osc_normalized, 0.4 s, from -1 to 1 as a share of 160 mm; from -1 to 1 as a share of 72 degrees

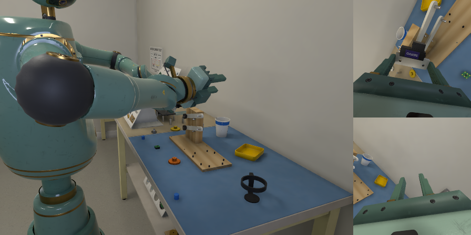R 476 -288 363, 94 34 0, 20 -54 82, 36. L 520 142 201, 76 1 -65, -61 -33 -72, 83. Base. Camera 95 -908 486, 36 88 -30, 93 -38 2

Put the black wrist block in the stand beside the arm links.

[0.000, 0.000, 0.000, 0.000, 0.000, 0.000, 0.35, -0.100, -0.581, -0.239, 0.140, -0.332, -0.067, -0.37, 0.000, 0.000, 0.000]
